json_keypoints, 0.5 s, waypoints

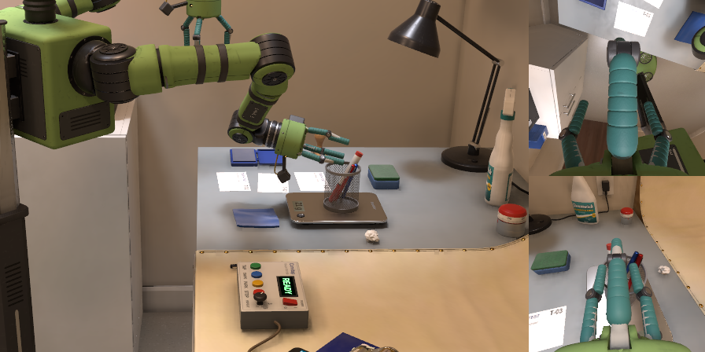R 549 -407 146, 56 -80 -22, -62 -58 53, 43. L 493 -25 321, 0 0 -100, 0 -100 0, 102. Camera -995 -1511 825, 71 61 -36, 66 -75 2
{"right": {"points": [482.2, -311.5, 172.4, 569.0, -389.2, 129.9, 529.9, -425.6, 163.0]}, "left": {"points": [492.9, -25.0, 441.5, 493.0, -85.9, 321.5, 492.7, 36.1, 321.5]}}

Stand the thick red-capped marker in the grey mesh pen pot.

{"right": {"points": [443.5, -253.8, 225.7, 539.7, -322.6, 175.0, 482.1, -376.5, 223.9]}, "left": {"points": [492.7, -24.9, 441.5, 492.8, -85.9, 321.5, 492.5, 36.1, 321.5]}}
